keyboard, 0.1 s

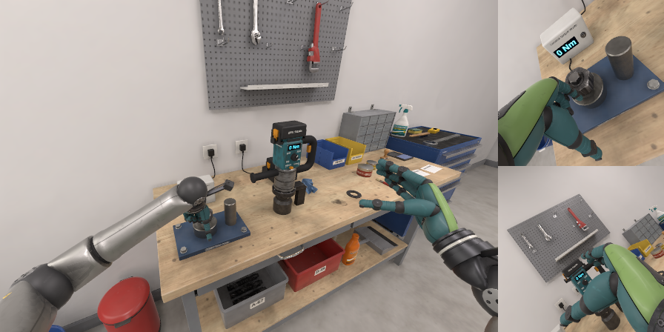R 263 209 357, -76 -4 64, 60 -40 69, 96, tips 15 -12 123, 21 106 124, 4 106 125, -13 107 122, -28 104 102. L -150 474 519, 12 99 -4, 43 -9 -90, 63, tips 15 12 123, 18 -88 128, 6 -43 74, -10 -40 66, -21 -39 60. Camera 584, 0 43 90, 100 0 0

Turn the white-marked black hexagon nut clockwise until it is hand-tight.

L> a8 f1 w9 z3 index -1 -1 0
